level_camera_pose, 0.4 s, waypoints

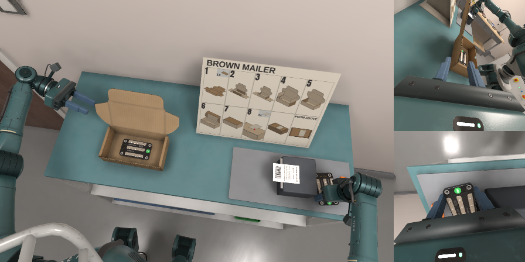R 446 912 131, 0 100 0, -100 0 -3, 65. L -371 814 425, 88 33 -33, -18 -43 -89, 40. Base. Camera 938, 0 93 38, 100 0 0
R611728283500600500400500497065 L407703356588533467482457411040 B500500500

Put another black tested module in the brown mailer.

R611702283500600500400500497059
